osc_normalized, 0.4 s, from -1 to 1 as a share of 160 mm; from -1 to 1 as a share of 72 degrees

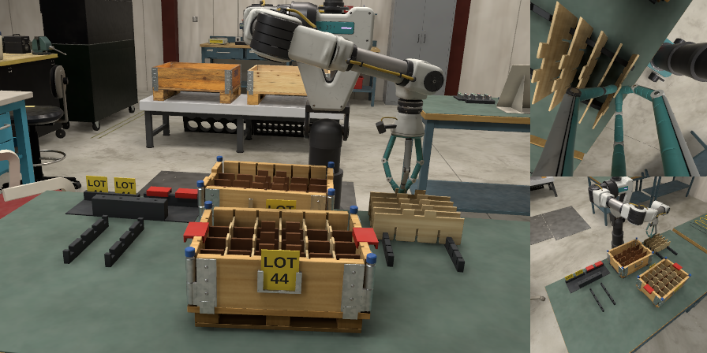R 268 198 82, 0 0 -100, -100 -1 0, 1, tips 0 -10 199, 4 3 199, -5 4 199. Base. Camera 1520 -5 507, -94 -11 -31, -13 99 2

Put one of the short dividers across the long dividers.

[0.002, -0.001, 0.146, 0.000, 0.000, 0.000, 1.00, 0.000, 0.000, 0.000, 0.000, 0.000, 0.000, 0.000, 0.000, 0.000, 0.000, 0.000, 0.000]
